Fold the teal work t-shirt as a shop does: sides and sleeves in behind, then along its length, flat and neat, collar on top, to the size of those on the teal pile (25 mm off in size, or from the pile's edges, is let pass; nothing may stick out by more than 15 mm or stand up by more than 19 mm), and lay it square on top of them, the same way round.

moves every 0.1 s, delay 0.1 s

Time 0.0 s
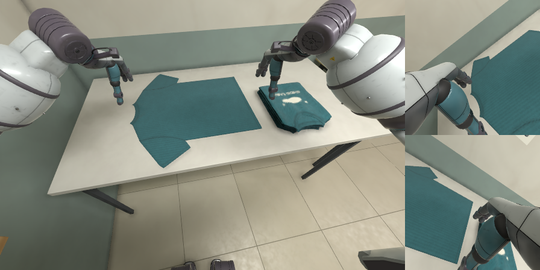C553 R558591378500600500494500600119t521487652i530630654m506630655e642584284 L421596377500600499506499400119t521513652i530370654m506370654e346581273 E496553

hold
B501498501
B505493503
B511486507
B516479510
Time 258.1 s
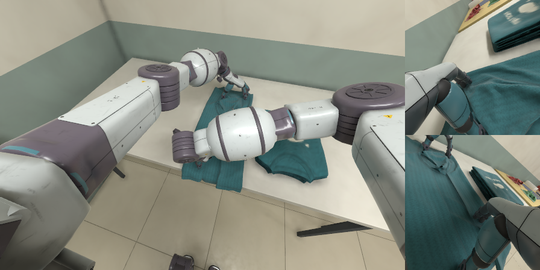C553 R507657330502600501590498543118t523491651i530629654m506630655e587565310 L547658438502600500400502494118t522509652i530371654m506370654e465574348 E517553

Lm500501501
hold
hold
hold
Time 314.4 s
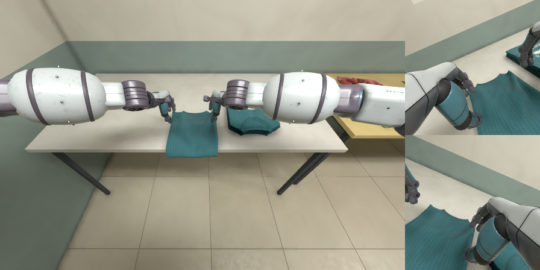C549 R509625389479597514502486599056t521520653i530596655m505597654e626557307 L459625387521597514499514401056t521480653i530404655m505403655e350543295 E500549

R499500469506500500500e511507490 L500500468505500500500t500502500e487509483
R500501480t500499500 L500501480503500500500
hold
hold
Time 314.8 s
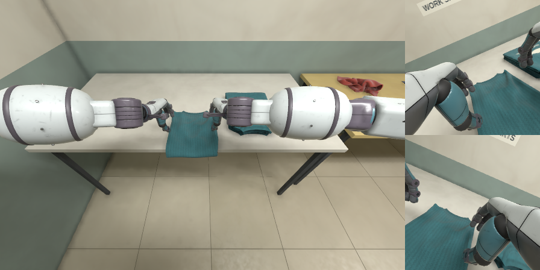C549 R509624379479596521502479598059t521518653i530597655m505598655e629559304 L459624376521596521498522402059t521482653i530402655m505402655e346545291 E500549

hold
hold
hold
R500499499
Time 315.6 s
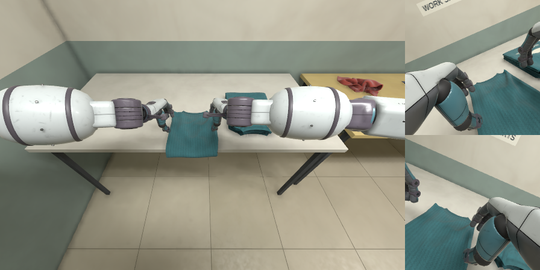C549 R509624378480596520502480598059t521518653i530598655m505598655e628558304 L459624376521596520498521402059t521482653i530402655m505402655e346545290 E500549

hold
Rt506502501i500505500m500501500
Rt536519499i501523498m500515503
Rt561547484i503550488m500547499
Rt560572462i506566471m501572484
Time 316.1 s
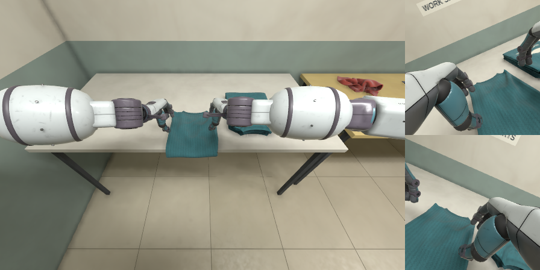C549 R509624378480596520502480598064t558536652i531623652m505618658e628558304 L459624376521596520498521402059t521482653i530402655m505402655e346545290 E500549

Rt526582446i506552470m501568472
Rt491566454i504527479m501542474
Rt481537474i502510489
Rt484515491m500506493
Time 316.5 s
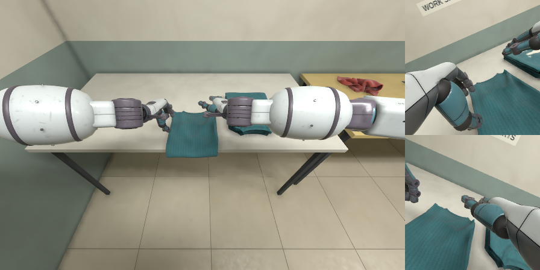C549 R509624378480596520502480598038t581623594i537675622m506687629e628558304 L459624376521596520498521402059t521482653i530402655m505402655e346545290 E500549

Rt492505498
R499504501501501499500t495502500
R496512503502502498500t497501500
R493520505503504496500
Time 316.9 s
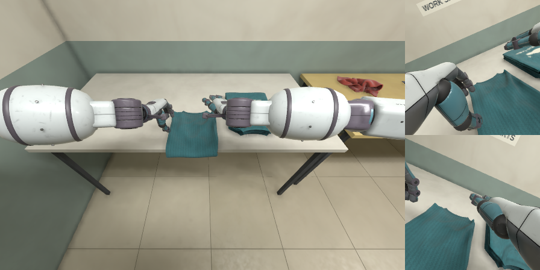C549 R508626379481596522503478598035t573628592i538677619m506689626e627560305 L459624376521596520498521402059t521482653i530402655m505402655e346545291 E500549

R491525506504505495500
R490528507505506494500e476518515
R490531507505506494500e472518516
R489533507505506494500e470521515
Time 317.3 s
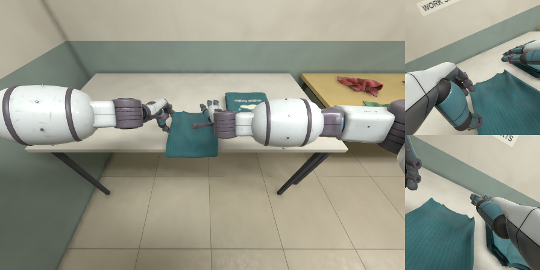C549 R504638382491595529509472596035t572628592i538677619m506689626e617568311 L459624376521596520498521402059t521482653i530402655m505402655e347545290 E500549

R489534507505507493500e468524514
R489534507505507493500e468524512
R490532507505506494500e470522509
R492531505504504495500e475520506
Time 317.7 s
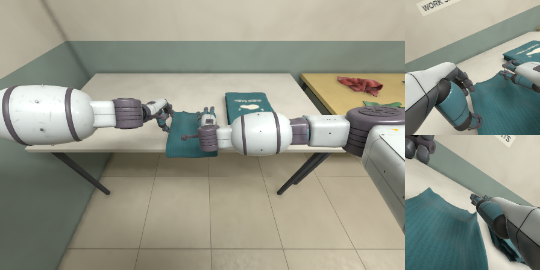C549 R500653386503593535516465592035t572628592i538677619m506689626e604578316 L459624376521596520498521402059t521482653i530402655m505402655e347545290 E500549

R494528503503503496500e480518504
R497525502502502498500e485515502
R498522501501501499500
R500519501
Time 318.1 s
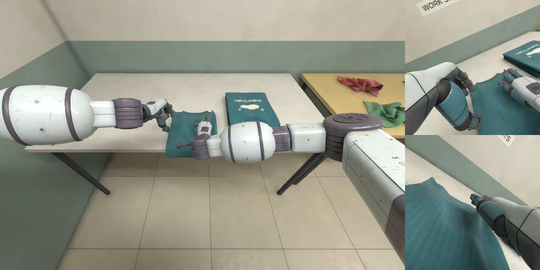C549 R499664387507592538517462591035t572628592i538677619m506689626e597585317 L459624376521596520498521402059t521482653i530402655m505402655e346545290 E500549

R500516500
R500514499
R500512500501500500500e496505499
R500510500e496503500
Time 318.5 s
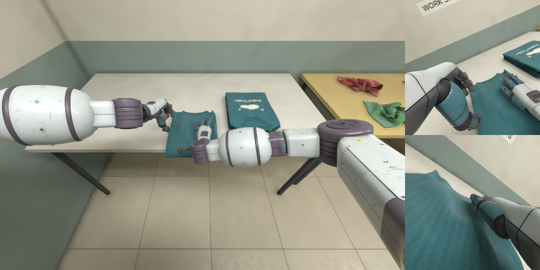C549 R499670387508592538518461590035t572628592i538677619m506689626e595589316 L459624376521596520498521402059t521482653i530402655m505402655e346545290 E500549

R500508500
R500507500
R500504500
hold
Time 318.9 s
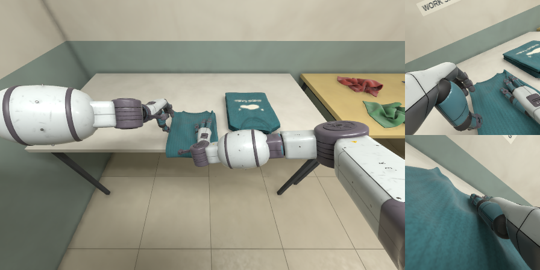C549 R499673387508592538518461590035t572628592i538677619m506689626e594590316 L459624376521596520498521402059t521482653i530402655m505402655e346545290 E500549

R501501500
hold
hold
hold
R500497500
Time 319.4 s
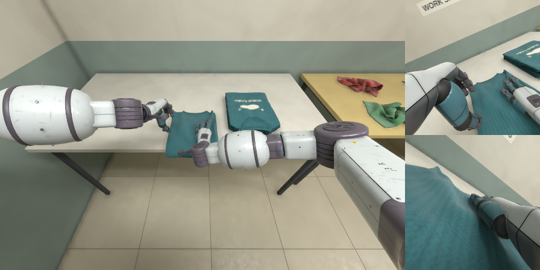C549 R499674387508592538518461590035t572628592i538677619m506689626e595590316 L459624376521596520498521402059t521482653i530402655m505402655e346545290 E500549

R500495500
R500492500
R500490499
R500487499500499500500e504491502
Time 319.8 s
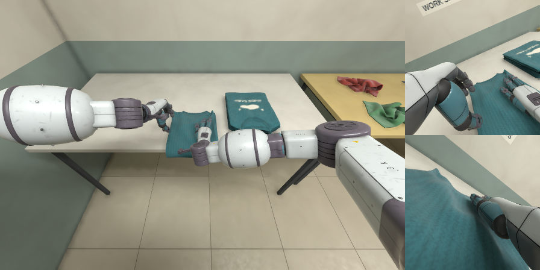C549 R499670387508592539518461590035t572628592i538677619m506689626e596589316 L459624376521596520498521402059t521482653i530402655m505402655e346545290 E500549

R501485499e506488502
R501481498499499500500e508488502
R502479497499498501500e511488500
R504476495500497502500e516486498
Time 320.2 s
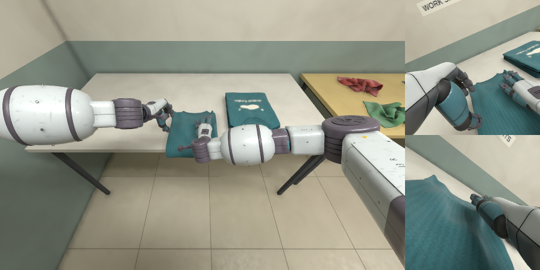C549 R500663386506592538516461591035t572628592i538677619m506689626e599584317 L459624376521596520498521402059t521482653i530402655m505402655e347545290 E500549

R506472493500496503500e521483495
R508471489499495504500e527482492
R510469487498494505500e531481489
R511469485498493506500e534481486
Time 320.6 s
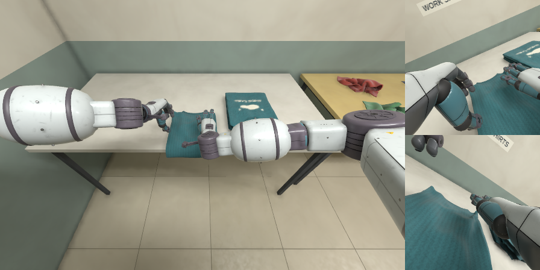C549 R502650382498593538511463592035t572628592i538677619m506689626e610576313 L459624376521596520498521402059t521482653i530402655m505402655e347545290 E500549

R512469484498493507500e535480483
R512470485498493507500e534481481
R511472486499493507500e531482481
R509477488499494506500
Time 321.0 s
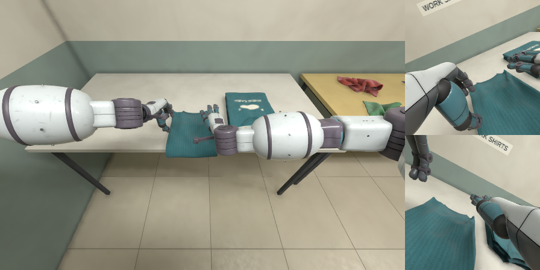C549 R507636375485592536504464593035t572628592i538677619m506689626e624568306 L459624376521596520498521402059t521482653i530402655m505402655e346545290 E500549

R507483491498496504500
R504490495499498502500 L500500500
hold
hold
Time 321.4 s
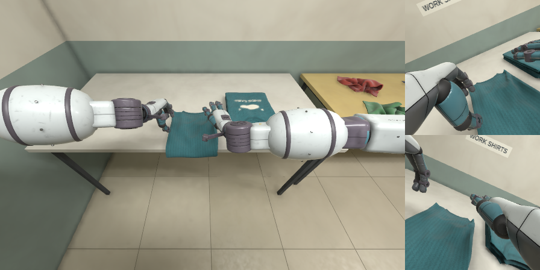C549 R508631372480592534502466594035t572628592i538677619m506689626e629565302 L459624376521596520498521402059t521482653i530402655m505402655e346545290 E500549

hold
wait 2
R500500501
hold
hold
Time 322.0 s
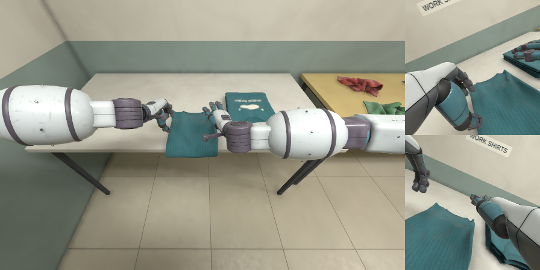C549 R508631372480592534502466594035t572628592i538677619m506689626e629565302 L459624376521596520498521402059t521482653i530402655m505402655e346545290 E500549

hold
Rt504498501i499498503m500500501
Rt522478513i497488513m500492508
Rt526443536i495477522m500473521
Rt500410553i494467525m500459522
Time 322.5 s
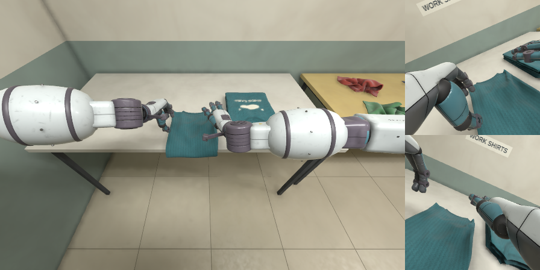C549 R508631372480592534502466594040t586616600i536670628m506684631e629565302 L459624376521596520498521402059t521482653i530402655m505402655e346545290 E500549

Rt448392549i495469520m500456518
Rt431414527m500471509
Rt444449505i499487506m500483504
Rt474477496
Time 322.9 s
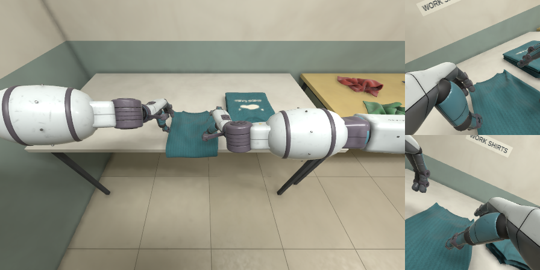C549 R508632372480592534502466594115t540501656i530636651m506636654e629565302 L459624376521596520498521402059t521482653i530402655m505402655e346545290 E500549

Rt488491497
R500501496t495501500i500494502m500495500 L500501496501500500500t500502500i499497500m500498500
R500501489502500500500t497505501m500498500 L500503487504500500500
R499500483504500500500t499510502i500494502m500498500 L500505479507500500500t500503500m500497500
